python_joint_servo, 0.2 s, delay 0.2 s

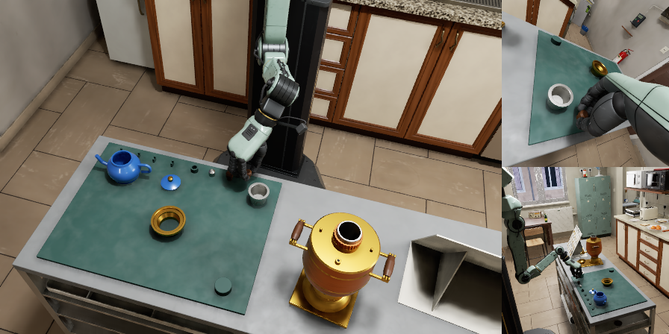R joints -21 -8 124 -29 -91 46, 478 58 63, 0 0 -100, 85 -53 0, 14, tips 20 37 149, 31 70 150, 8 70 150, -13 51 67. Torso joints 691. Base. Camera 1274 298 1093, -61 -18 -77, -33 94 4
arm.servo_j([-0.361, -0.145, 2.169, -0.500, -1.591, 0.802])
arm.gripper.move(0.014)
arm.move_thumb(0.020, 0.037, 0.149)
arm.move_index(0.031, 0.070, 0.150)
arm.move_middle(0.008, 0.070, 0.150)
arm.move_ring(-0.013, 0.051, 0.067)
torso.move(0.691)
base.move(0.000, 0.000, 0.000)

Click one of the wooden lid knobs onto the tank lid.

arm.servo_j([-0.365, -0.069, 2.243, -0.508, -1.725, 0.732])
arm.gripper.move(0.000)
arm.move_thumb(0.021, 0.046, 0.147)
arm.move_index(0.030, 0.065, 0.149)
arm.move_middle(0.008, 0.065, 0.148)
